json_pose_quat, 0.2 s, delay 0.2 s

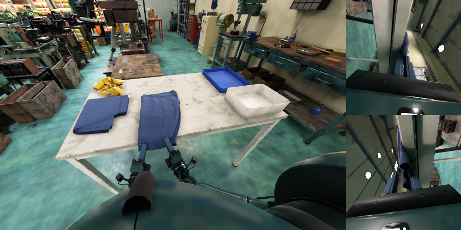R 433 -55 7, 95 26 17, 18 0 -98, 30. L 427 58 4, 96 -26 13, -14 0 99, 5. Base. Head -12 44. Camera 110 -17 509, 70 -15 -69, -21 -98 0
{"right": {"position": [0.433, -0.055, 0.007], "rotation": [0.597, -0.522, 0.377, -0.479], "gripper": 0.030}, "left": {"position": [0.427, 0.058, 0.004], "rotation": [0.589, 0.530, 0.389, 0.469], "gripper": 0.005}, "base": [0.000, 0.000, 0.000], "head": [-0.211, 0.767]}

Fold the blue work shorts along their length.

{"right": {"position": [0.432, -0.055, 0.006], "rotation": [0.595, -0.524, 0.382, -0.475], "gripper": 0.011}, "left": {"gripper": 0.000}}
